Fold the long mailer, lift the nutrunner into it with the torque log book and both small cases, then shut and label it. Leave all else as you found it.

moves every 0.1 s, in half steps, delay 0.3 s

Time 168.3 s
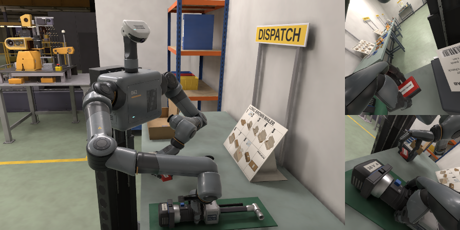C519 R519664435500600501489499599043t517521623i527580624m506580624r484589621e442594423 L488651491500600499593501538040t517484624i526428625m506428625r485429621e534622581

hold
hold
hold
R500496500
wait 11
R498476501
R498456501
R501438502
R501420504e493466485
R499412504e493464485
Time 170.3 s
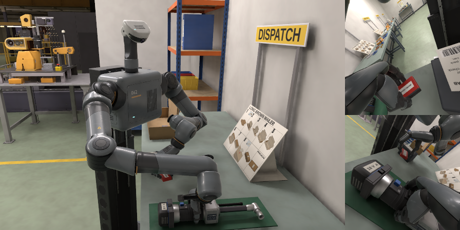C519 R519662435499600501490499599044t517520623i527580624m506580625r484589621e441593422 L488652491499600499592501538040t517484624i526428625m506428625r485429621e534622581

R499414503e494466487
R497420503e496468489
R495418497500502500500e492468488 L498498501
R489420491500506500500e485468488 L499492492500498500500
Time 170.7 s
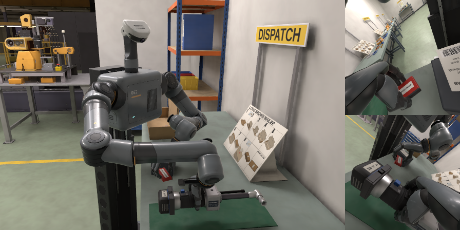C519 R519647435500600501490499599043t517520623i527579624m506580625r484589621e439587420 L488651491499600499593501538040t517484624i526428625m506428625r485429621e534622581

R479422480500510500500e475468487 L502482480500494500500
R468428466500512500500e464466487 L504472467500488500500t500483497i500509498m500506498
R460434456501516502500e458468489 L506464454500484500500
R458436451501518502500e451464491 L508458447499484498500
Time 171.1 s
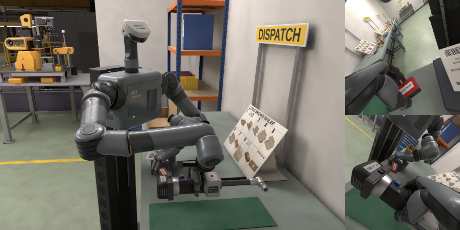C519 R518631434500600500492500600043t517520623i527579624m506580625r484589621e436581417 L488650489499600499592501539040t517484624i526428625m506428625r485429621e534622580

R456436449500520500500e451464493 L508456449497484499500
R456434449500520500500e450462496 L509458451498484501500
R454434452500520500500e455462498 L509458451500484500500
R456434449501520502500e460468501 L511456450499484498500
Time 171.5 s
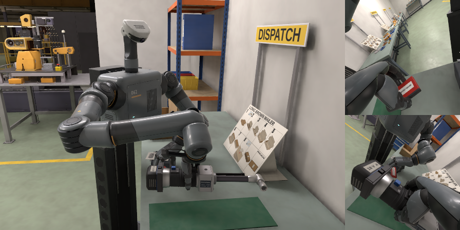C519 R509619423500600501505499600043t517520623i527579624m506580625r484589621e427574415 L490642478500600499587501549040t516485624i526428625m506428625r485429621e535621571

R456436449501520502500e465464501 L510458448497482499500
R454436450500518500500 L508458449498482501500
R454434452500518500500 L508458449500484500500
R454434452500520500500 L509458451499484498500
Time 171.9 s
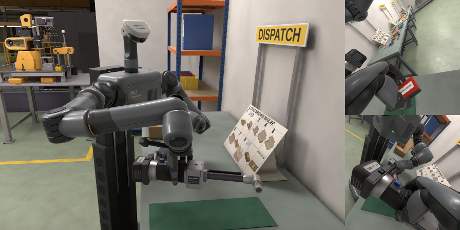C519 R500606411500600501521499598043t517520623i527579624m506580625r484589621e417567414 L492633466500600499580500560040t516485624i526428625m506428625r485429621e536619559

R460438456500518500500 L508460455497484499500
R475458475499512503500 L504474475
R492478496 L501490496498498501500
R502488506500500500500 L501498504
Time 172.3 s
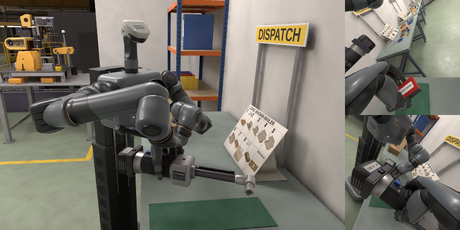C519 R490594400501600501535499594043t517520623i527579624m506580625r484589621e409560415 L494624454500600500572500570040t516485624i526428625m506428625r485429621e536614548

Lt502482497r500502499
hold
hold
hold
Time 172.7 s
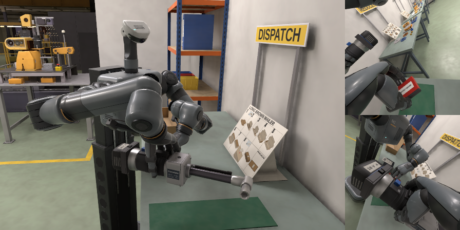C519 R488591397500600501538499593043t517520623i527579624m506580625r484589621e407558416 L495622452500600499570501571040t516485624i526428625m506428625r485429621e536613545

R498490507 L497498505
R497490509 L498498507
R496490508 L498496507
hold
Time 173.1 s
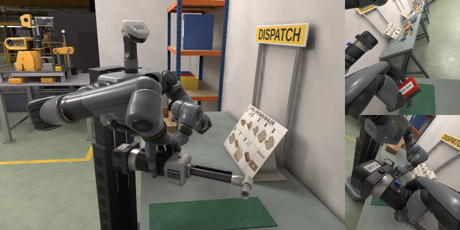C519 R488591397500600501538499593043t517520623i527579624m506580625r484589621e407558416 L495622452500600499570501571040t517485624i526428625m506428625r485429620e536613545

L497498505
hold
B499500498
B494500492
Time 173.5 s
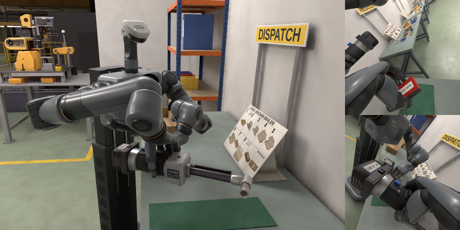C519 R488592398500600501538499593043t517520623i527579624m506580625r484589621e407558416 L494622452500600499570501571040t517485624i526428625m506428625r485429620e536613545

B487500481
B480500473
R485484507 B473501466
R488484508 L489494506 B466501459
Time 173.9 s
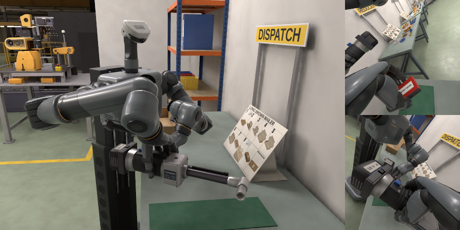C519 R484592397500600501540499592043t517520623i526579624m506580625r484589621e404558417 L492623452499600499572501570040t517485624i526428625m506428625r485429620e535613545

Li500509498r499501500 B461501452
B457501446
R499486509 B453501438
B451502432
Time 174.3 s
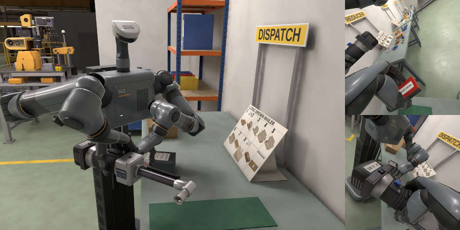C519 R451592401500600501553499585043t517520623i526579624m506580625r484589621e379558431 L467622454500600499581501559040t517485624i526428625m506428625r485429620e525613539

B450502427
R496488506 B450502426
B450502427
L504498505 B452502428
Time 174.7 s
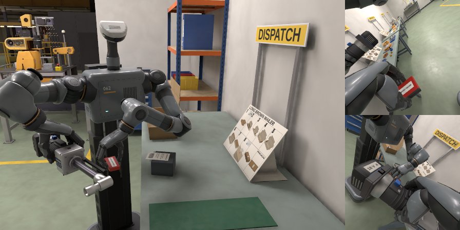C519 R406592417500600501569499572043t517520623i526579624m506580625r484589621e342558459 L433622465499600499591501541040t517485624i526428625m506428625r485428620e508613537

B455502432
B459502438
R505488503 L505498503 B464501445
B469501454
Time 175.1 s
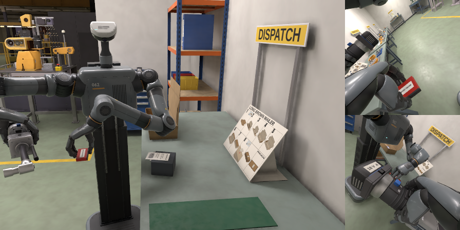C519 R362592443501600501584499555043t517520623i527579624m506580625r484589621e309558499 L399622484499600499598501519040t517485624i526428625m506428625r485428620e488613537

R510490499 B475500463
B482500473
B490500484
R508490497 L508500497
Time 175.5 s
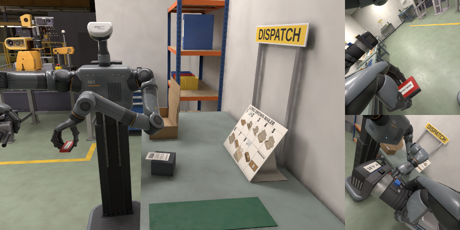C519 R335592467501600500591499541043t517520623i526579624m506580625r484588621e291558534 L378622502499600499600501503040t517485624i526428625m506428625r485428620e474613540

B499500502
B496500509
B493500517
B490500525
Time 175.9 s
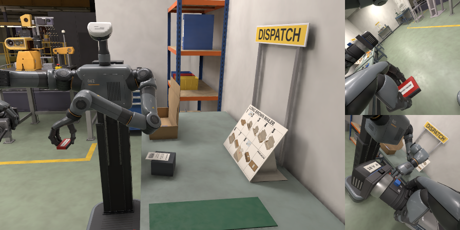C519 R330591473501600500593499537043t517520623i527579624m506580625r484588621e287558544 L374622507499600499600501499040t517485624i526428625m506428625r485428620e470613541

R505484509 L503494509 B488499532
B485499538
R507490502 L504498501500498500500 B483499544
B481499549
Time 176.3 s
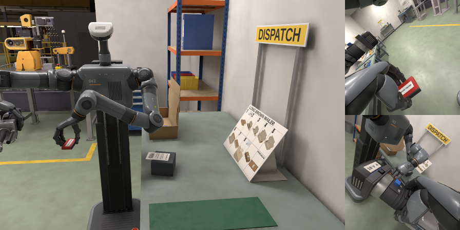C519 R338592473501600501590499543043t517520623i527579624m506580625r484588621e290558542 L380622508499600499600501505040t517485624i526428625m506428625r485428620e473613547

B479499555
L503496508 B476498560
R503486508 B474498566
B473498569
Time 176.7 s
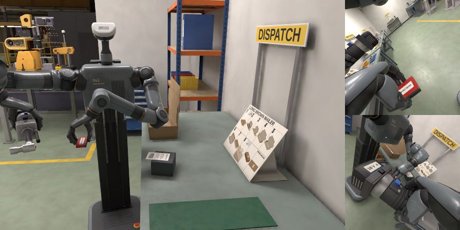C519 R356592472501600501584499555043t517520623i527579624m506580625r484588621e299558535 L393623513499600499598501520040t517485624i526428625m506428625r485428620e479613564

B472498572
B470497575
R499488504500498500500 B469497578
B469497579
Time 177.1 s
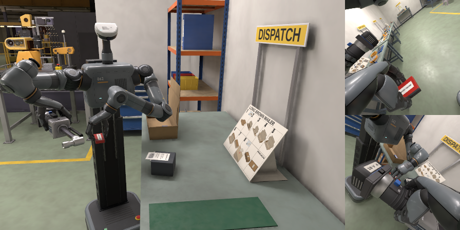C519 R383592478500600501571499570043t517520623i527579624m506580625r484588621e313558527 L410622525499600499592501539040t517485624i526428625m506428625r485428620e484613591

B468497580
B467497581
B467497581
Ri499483497r499495500 B467497581
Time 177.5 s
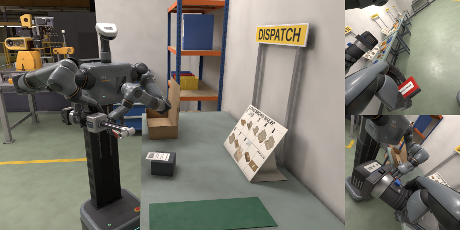C519 R412592490500600501551499586043t517520623i527579624m506580625r484588621e332558521 L427622543500600499580501560040t517485624i526428625m506428625r485428620e483613625

B468497581
B469497580
B469497577
Ri499483497r499496500 L499498503 B469497575
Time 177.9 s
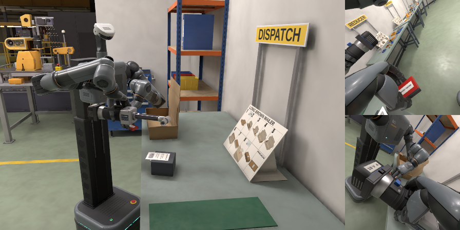C519 R438592511500600501527499596043t517520623i527579624m506580625r484588621e353558521 L439622566500600499562501579040t517485624i526428625m506428625r485428620e472613659

Ri499483497r499496500 B471497572
Rt502530491i499483497r499496500 B472497569
Ri499483497r499495500 B474497564
Ri499483497r499496500 B475498560
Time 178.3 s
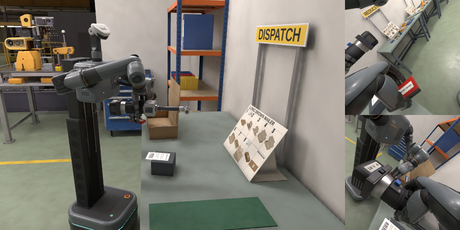C519 R458592537499600501503499600043t517520623i527579624m506580625r484588621e373558525 L446622590500600499541501591040t517485624i526428625m506428625r485428620e455613689

Ri499483497r499495500 B477498555
R494488500i499483497r499495500 B479498551
Ri499483497r499496500 B482498547
Ri499483497r499496500 L496498501 B484498541
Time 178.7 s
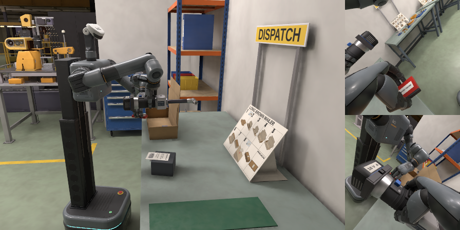C519 R469592561499600501483499599043t517520623i527579624m506580625r484588621e389558533 L446622611500600499522501598040t517485624i526428625m506428625r485428620e434613710

Ri499483497r499496500 B486498535
Ri499483497r499495500 B489498528
R496490499i499483497r499495500 L497498499 B491499522
R496490499500502500500i499483497r499495500 B494499516
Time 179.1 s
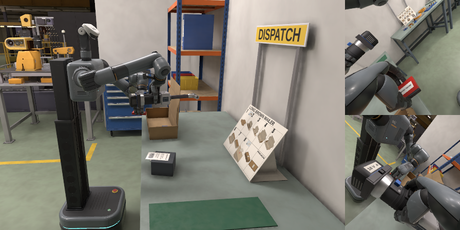C519 R473591579499600501469499595043t517520623i527579624m506580625r484588621e399558540 L443622625501600499507501600040t517485624i526428625m506428625r485428620e417613722

R495490497i499483497r499496500 L496498499 B496499510
Rt503530491i499483497r499496500
Ri499483497r499496500
Ri499483497r499495500
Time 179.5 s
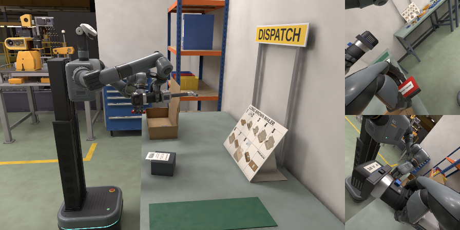C519 R474592586499600500464499593043t517520623i527579624m506580625r484588621e402558544 L441622631501600499501501600040t517485624i526428625m506428625r485428620e408613726

Ri499483497r499495500
Ri499483497r499496500
Ri499483497r499496500
Ri499483497r499496500
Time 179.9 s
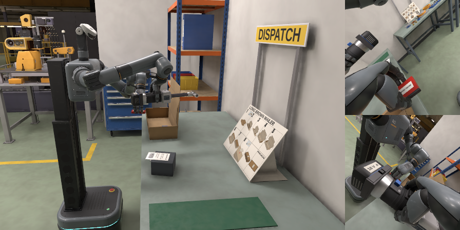C519 R474592586499600501464499593043t517520623i527579624m506580625r484588621e402558544 L441622630501600499501501600040t517485624i526428625m506428625r485428620e407613726

R497488503i499483497r499496500
Ri499483497r499496500
Ri499483497r499496500
Ri499483497r499496500 L502500506500494500500i500509499m500506498r499501500 B500500500
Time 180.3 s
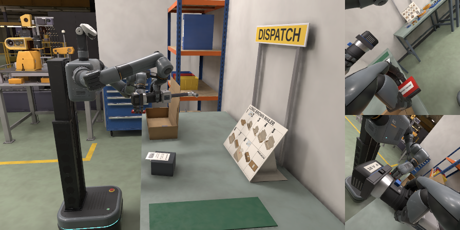C519 R474592586499600501464499593043t517520623i527579624m506580625r484588621e403558544 L441622631501600499501501600040t517485624i526428625m506428625r485428620e407613727

Ri499483497r499496500 L522506516500470500500
Ri499483497r499496500 L540512527499446498500
Ri500483497r499496500 L549514532499438498500
Ri500483497r499496500 L551516532500436500500
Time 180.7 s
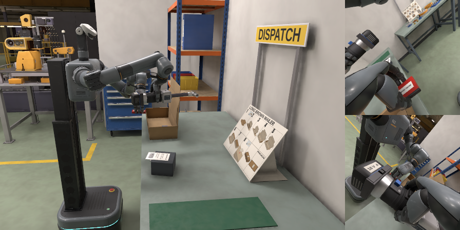C519 R474592586499600501464499593043t517520623i527579624m506580625r484588621e403558544 L443623632500600499496501600040t517484624i526428625m506428625r485428621e407613727

Ri500483497r499496500 L552516531500434500500
Ri500483497r499496500 L552516531499436498500
Ri500483497r499496500 L552516531501436497500
Ri500483497r499496500 L552516531501436497500
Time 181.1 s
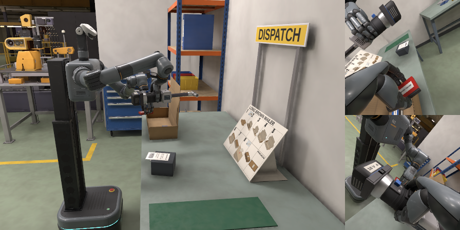C519 R474592587499600501464499593043t517520623i527579624m506580625r484588621e403558544 L454627638500600500450500587040t517484624i526428625m506428625r485428621e403616730

Ri500483497r499496500 L552514531499436498500
Ri500483497r499496500 L552514531499434498500e513490489
Ri500483497r499496500 L552514531501434497500e523480492
Ri500483497r499496500 L553514533502436499500e528474491
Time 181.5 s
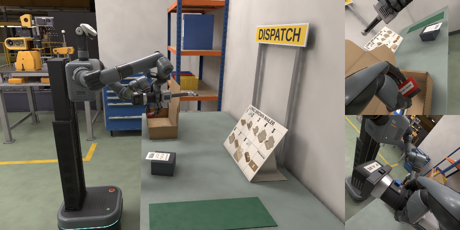C519 R474592587499600501464499593043t517520623i527579624m506580625r484588621e403558544 L466631645501600500415500553040t517484624i526428625m506428625r485428621e401619728

Ri500483497r499496500 L550516530500436500500e534468489
Ri500483497r499496500 L543514528499442498500e535462492
Ri500483497r499496500 L525504517501466497500e522474497
Ri500483497r499496500
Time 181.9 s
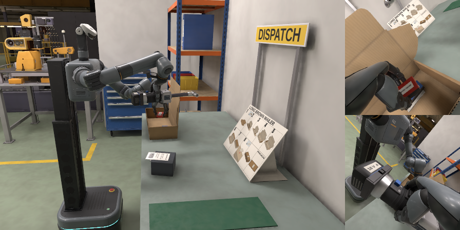C519 R474592586499600501464499593043t517520623i527579624m506580625r484588621e403558544 L479635651500600501400500506040t517484624i526428625m506428625r485428621e405616725

Ri500483497r499496500
Rt504530491i500483497r499496500
Ri500483497r498496500 L499504503
Ri500483497r498496500 L508524506500498500500
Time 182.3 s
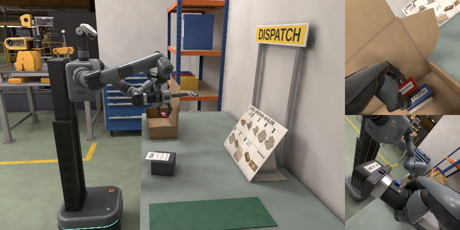C519 R474592586499600501464499593043t517520623i527579624m506580625r484588621e403558544 L484636654501600501401501484040t517484624i526428625m506428625r485428621e410610724

Rt503530491i500483497r498496500 L517546507
Ri500483497r498496500 L513560506
Ri500483497r498496500 L506566504
Ri500483497r498496500 L499562503
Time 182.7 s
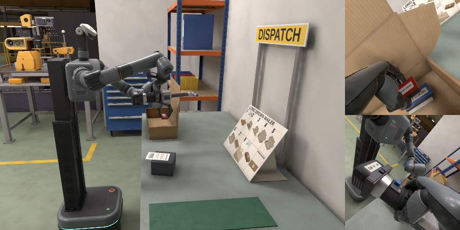C519 R474592586499600501464499593043t518520623i527579624m506580625r484588621e403558544 L485640654501600502401501484040t517484624i526428625m506428625r485428621e410611724

Rt502530491i500483497r498496500 L496552501
Ri500483497r498496500 L496538501
Ri500483497r498496500 L496526501e497502503
Ri500483497r498496500 L497512503i500509498r499501500
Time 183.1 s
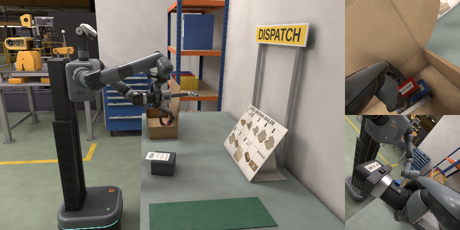C519 R474592587499600501464499593043t517520623i527579624m506580625r484588621e403558544 L487655655500600502401501484040t517484624i526428625m506428625r485428621e407614723

Ri500483497r498496500
Ri500483497r498496500 L496498501
Ri500483497r498496500
Ri500483497r498496500 Lt501488499i500507499m500505499r499501500
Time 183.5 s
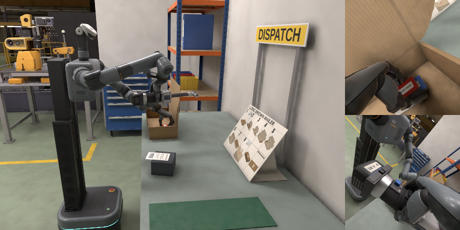C519 R474592586499600501464499593043t517520623i527579624m506580625r484588621e403558544 L487660655501600502401501484040t517484624i526428625m506428625r485428621e406615723

Ri500483497r498496500 Lt500497500i500502500m500501500
Ri500483497r498496500 Lt500501500i500499500m500499500r500499500
Ri500483497r498496500 Lt500501500i500498500m500498500r500498500
Ri500483497r498496500 Lt500501500i500498500m500498500r500497500
Ri500483497r498496500 Lt500502500i500498500m500497500r500497500
Ri500483497r498496500 Lt500505500i501493500m500493500r499493500
Ri500483497r498496500 Lt500504500
Ri500483497r498496500 Lt500501500
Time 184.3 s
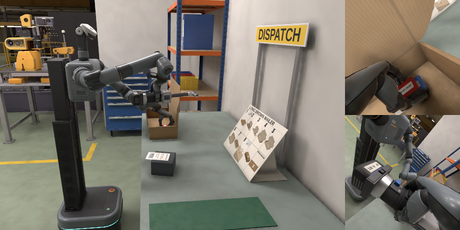C519 R474592587499600501464499593043t517520623i527579624m506580625r484588621e403558544 L487660655501600502401501484044t517487624i526426625m506426625r485426621e406615723

Ri500483497r498496500 Lt500498500m500497500r500498500
Ri500483497r498496500 L499498503t500497500
Ri500483497r498496500
Ri500483497r498496500 L497492503m500498500
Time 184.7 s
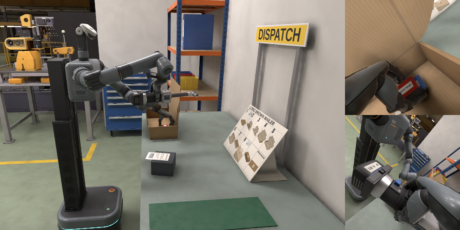C519 R474592586499600501464499593043t517520623i527579624m506580625r484588621e403558544 L487660655501600501401501484053t517489624i527419625m506420625r484419621e406615723

Ri500483497r498496500 L494466502i500500499m500498499
Ri500483497r498496500 L492438503
Ri500483497r498496500 L486418503m500500499
Ri500483497r498496500 L477410508m500501500
Ri500483497r498496500 L470422529e502492531
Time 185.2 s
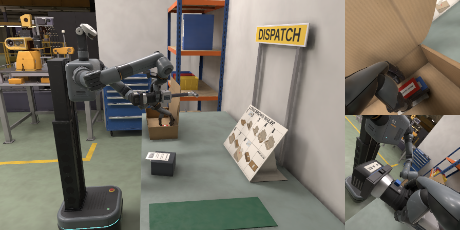C519 R474592586499600501464499593043t517520623i527579624m506580625r484588621e403558544 L487655655501600501401501484053t517488624i527419625m506418624r484419621e406614723

Ri500483497r498496500 L465444554m500501501e489498550
Ri500483497r498496500 L461468578e471510566
Ri500483497r498496500 L456484597e456516578
Ri500483497r498496500 L452492604e447514583
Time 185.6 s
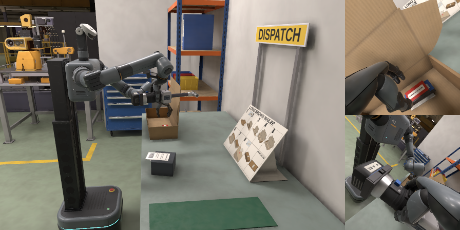C519 R474592586499600501464499593043t517520623i527579624m506580625r484588621e403558544 L482638659501600501401502484052t517488624i527419624m506419624r484419621e408612727

Ri500483497r498496500 L452492604e441508583
Ri500483497r498496500 L452492604e434504581
Ri500483497r498496500 L451494605e429498578
Ri500483497r498496500 L451494605e422492576
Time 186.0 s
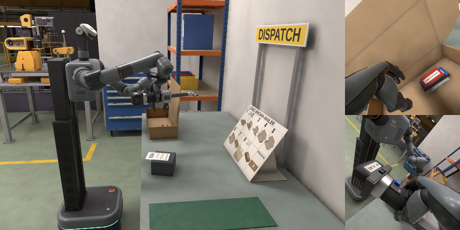C519 R474592587499600501464499593043t517520623i527579624m506580625r484588621e403558544 L473634679501600501401501484052t517488624i527419624m506419625r484419621e399615743

Ri500483497r498496500 L453494606e418486571
Ri500483497r498496500 L453494606e411478568
Ri500483497r498496500 L452494604e406472561
Ri500483497r498496500 L452492604e403466556
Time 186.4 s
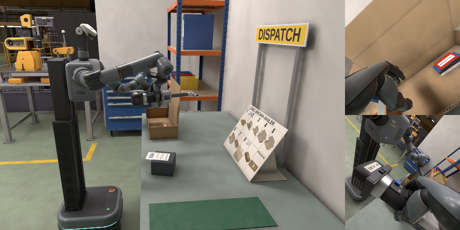C519 R474592586499600501464499593043t517520623i527579624m506580625r484588621e403558544 L463633702501600501401501484052t517488624i527419624m506419625r484419621e383615761

Ri500483497r498496500 L452492604
Ri500483497r498496500 L452492602
Ri500483497r498496500 L452494602500498500500
Ri500483497r498496500 L452494602
